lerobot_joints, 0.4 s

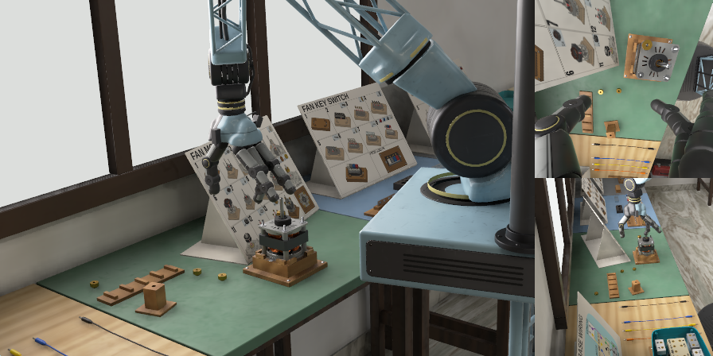R joints -18 42 -51 114 46 47 132, 613 -219 1003, 0 0 -100, -98 22 0, 102, tips 0 -68 176, 30 124 157, 0 57 178, -30 125 157. Torso joints 580. Base. Camera -184 1257 1524, 42 -86 -29, -90 -42 -6
{"j1.pos": -17.8, "j2.pos": 42.1, "j3.pos": -51.3, "j4.pos": 113.9, "j5.pos": 45.8, "j6.pos": 46.7, "j7.pos": 132.4, "grip.pos": 67, "thumb_x.pos": 0.0, "thumb_y.pos": -68.2, "thumb_z.pos": 176.1, "index_x.pos": 30.3, "index_y.pos": 124.3, "index_z.pos": 157.2, "middle_x.pos": 0.0, "middle_y.pos": 57.4, "middle_z.pos": 177.8, "ring_x.pos": -30.3, "ring_y.pos": 124.6, "ring_z.pos": 156.7, "t1.pos": 580.3, "forward.pos": 0.0, "left.pos": 0.0, "turn_left.pos": 0.0}

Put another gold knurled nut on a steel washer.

{"j1.pos": -19.2, "j2.pos": 45.3, "j3.pos": -49.8, "j4.pos": 112.8, "j5.pos": 49.2, "j6.pos": 46.1, "j7.pos": 138.3, "grip.pos": 48, "thumb_x.pos": 0.0, "thumb_y.pos": -54.7, "thumb_z.pos": 176.1, "index_x.pos": 30.3, "index_y.pos": 124.5, "index_z.pos": 157.6, "middle_x.pos": 0.0, "middle_y.pos": 39.7, "middle_z.pos": 177.8, "ring_x.pos": -30.3, "ring_y.pos": 124.0, "ring_z.pos": 157.5, "t1.pos": 580.3, "forward.pos": 0.2, "left.pos": 0.0, "turn_left.pos": 0.0}
